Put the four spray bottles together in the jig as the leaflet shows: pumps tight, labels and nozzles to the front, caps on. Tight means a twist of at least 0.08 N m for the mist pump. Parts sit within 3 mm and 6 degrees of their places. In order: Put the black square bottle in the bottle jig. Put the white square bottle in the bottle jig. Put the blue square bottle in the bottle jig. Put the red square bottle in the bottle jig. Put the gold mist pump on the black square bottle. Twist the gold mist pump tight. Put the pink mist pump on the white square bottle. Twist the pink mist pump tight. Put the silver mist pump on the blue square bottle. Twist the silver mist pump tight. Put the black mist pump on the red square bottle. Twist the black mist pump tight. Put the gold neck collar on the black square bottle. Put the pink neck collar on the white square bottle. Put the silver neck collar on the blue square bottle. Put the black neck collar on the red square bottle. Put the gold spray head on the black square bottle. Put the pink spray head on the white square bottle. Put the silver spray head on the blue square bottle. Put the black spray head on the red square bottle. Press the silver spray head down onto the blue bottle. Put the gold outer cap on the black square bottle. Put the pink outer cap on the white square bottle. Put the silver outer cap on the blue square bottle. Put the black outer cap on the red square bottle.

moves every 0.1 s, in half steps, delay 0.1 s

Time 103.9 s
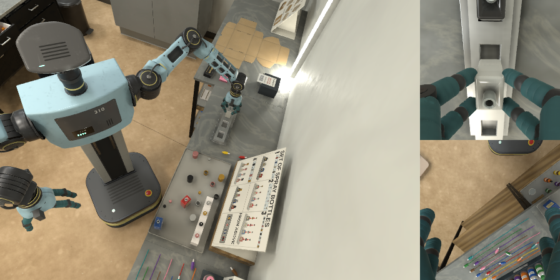C559 R410700298500600501586500552112t519434631i519566631m481566631r481434631e334643312 L565776463500600500595500468024t519520630i519479631m481479631r481520631e501680475

hold
L502502511
L506506520
L506508523
L502510518
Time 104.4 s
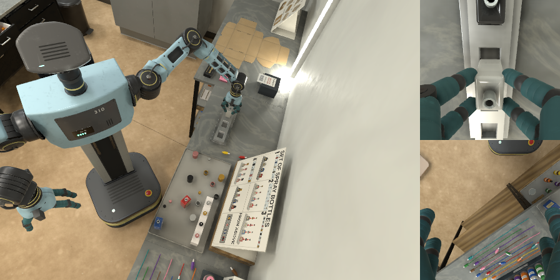C559 R410700298500600501586500552112t519434631i519566631m481566631r481434631e334643312 L566777464500600500595500468024t519520630i519479631m481479631r481520631e502681475

L501510510
L499510504
L497512501
L497516501
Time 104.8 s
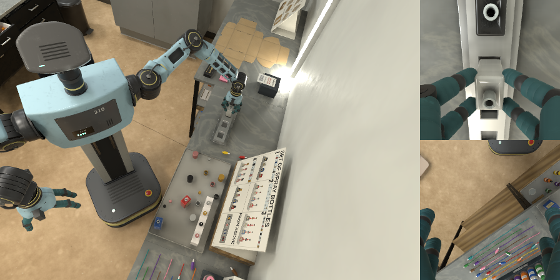C559 R410700298500600501586500552112t519434631i519566631m481566631r481434631e334643312 L567779466500600500595500468024t519520630i519479631m481479631r481520631e503682474

L497518501
L499520502
L498518499
L498512499
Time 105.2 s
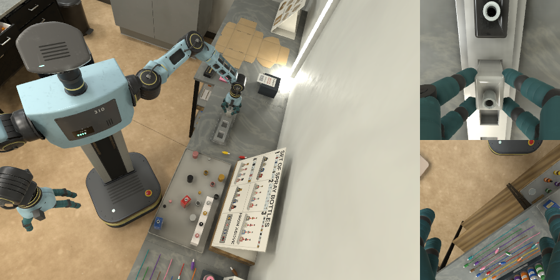C559 R410700298500600501586500552112t519434631i519566631m481566631r481434631e334643312 L567782467500600500595500468024t519520630i519479631m481479631r481520631e504683473

L497506501
hold
hold
hold
